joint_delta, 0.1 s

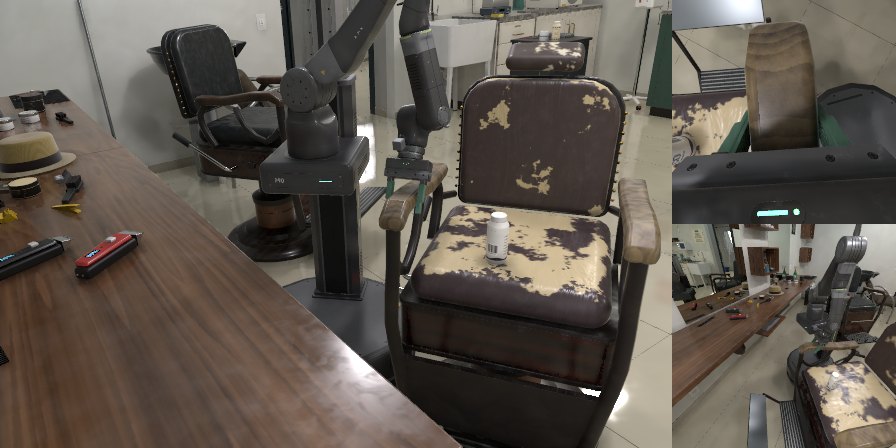R joints -73 52 113 112 -29 149, 217 268 141, 45 -9 -89, -20 -98 0, 66. Torso joints 430. Camera 1475 398 674, -89 -22 -41, -21 98 -6

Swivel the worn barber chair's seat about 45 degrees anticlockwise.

R560496470437529402479
